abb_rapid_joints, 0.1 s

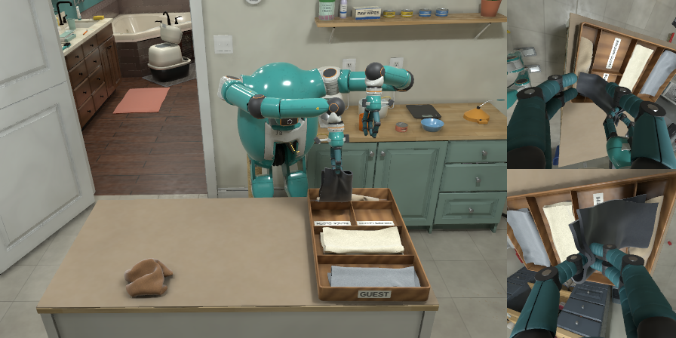R joints 108 14 -68 55 75 -89 -104, 589 86 1022, 30 -1 -95, -92 24 -30, 0, tips 0 -10 147, 12 5 147, -12 4 146. L joints 85 76 -42 109 -86 99 51, 476 259 1106, 25 -7 -96, 97 -4 26, 39, tips 0 29 146, 12 -28 147, -12 -28 147. Torso joints 468. Base. Camera 2030 -469 1878, -86 14 -48, 18 98 -3
T_ROB_R: MoveAbsJ [107.9,14.3,-68.0,54.6,74.6,-88.9,-104.1], vmax, fine, tool0;
T_ROB_R: g_MoveTo 0.0;
T_ROB_R: Set_thumb [0.0,-10.2,146.6];
T_ROB_R: Set_index [11.5,5.2,146.8];
T_ROB_R: Set_middle [-11.5,3.7,145.8];
T_ROB_L: MoveAbsJ [84.6,76.1,-42.1,109.3,-86.1,98.7,51.0], vmax, fine, tool0;
T_ROB_L: g_MoveTo 39.1;
T_ROB_L: Set_thumb [0.0,28.6,145.6];
T_ROB_L: Set_index [11.5,-27.6,146.9];
T_ROB_L: Set_middle [-11.5,-27.5,146.7];
Set_torso [468.2];
Set_base [0.0,0.0,0.0];

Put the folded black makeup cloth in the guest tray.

T_ROB_R: MoveAbsJ [105.9,12.9,-69.4,48.8,71.7,-83.6,-110.3], vmax, fine, tool0;
T_ROB_R: Set_thumb [0.0,16.7,131.2];
T_ROB_R: Set_index [11.5,-14.2,136.8];
T_ROB_R: Set_middle [-11.5,-14.4,136.1];
T_ROB_L: g_MoveTo 39.3;
T_ROB_L: Set_thumb [0.0,28.1,145.5];
T_ROB_L: Set_index [11.5,-27.8,146.9];
T_ROB_L: Set_middle [-11.5,-27.7,146.6];
